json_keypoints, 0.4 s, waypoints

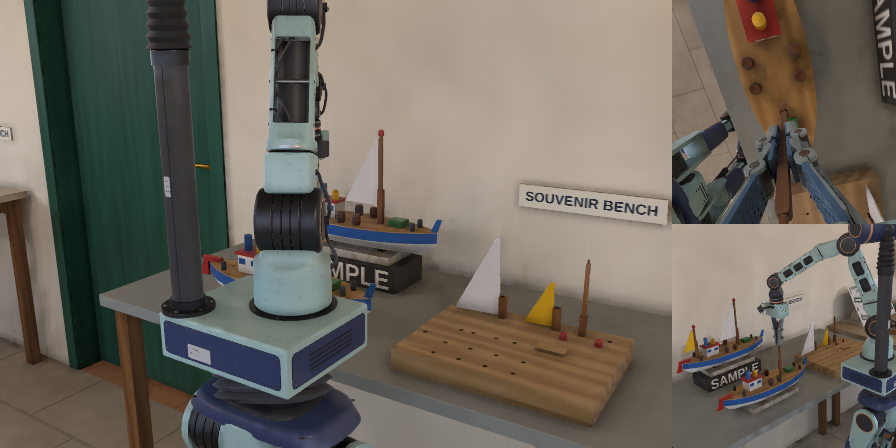R 402 248 227, 0 0 -100, 100 1 0, 7. Base. Camera -812 -680 609, 79 55 -26, 57 -82 -1
{"arm": {"points": [402.4, 247.6, 346.9, 388.7, 248.1, 227.0, 415.3, 248.3, 226.9]}, "base": [0.0, 0.0, 0.000]}

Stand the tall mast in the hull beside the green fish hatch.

{"arm": {"points": [402.5, 247.0, 340.3, 392.1, 247.3, 220.3, 412.5, 247.4, 220.3]}, "base": [-0.1, 0.2, 0.000]}
